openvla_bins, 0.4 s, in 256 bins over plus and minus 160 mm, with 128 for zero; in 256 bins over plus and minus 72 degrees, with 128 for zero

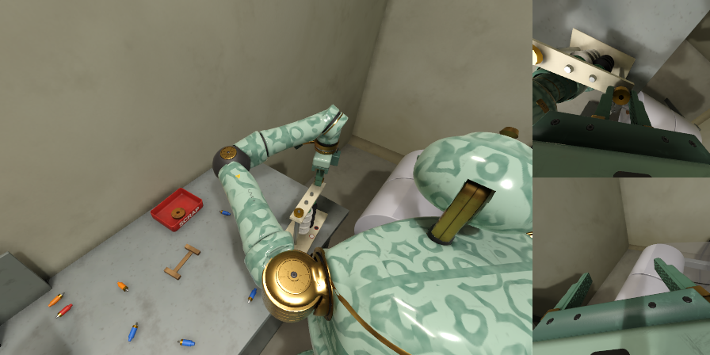R 579 -59 914, 10 -40 91, 99 6 -9, 110. L 170 4 872, -1 73 68, 33 -64 69, 27. Base. Camera 1594, 1 -72 -69

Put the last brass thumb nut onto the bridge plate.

128 128 128 128 128 128 255 128 132 131 128 78 81 1 128 128 128
